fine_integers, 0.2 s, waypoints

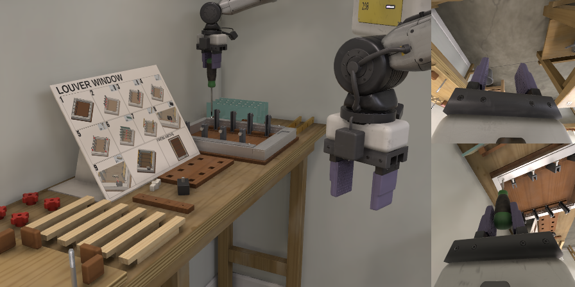R 366 -699 237, 0 0 -100, -71 70 0, 29. L 266 401 200, 0 1 -100, -57 82 0, 52. Base. Camera 527 1003 453, -10 -95 -28, -99 10 0
36587,-69894,23693,-12105,28968,2,2859,26577,40061,20025,-9459,29912,86,5174,0,0,0

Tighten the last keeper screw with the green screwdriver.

36684,-69906,23660,-14608,27789,2,1948,26567,40048,19990,-9459,29911,88,5174,-32,-30,0
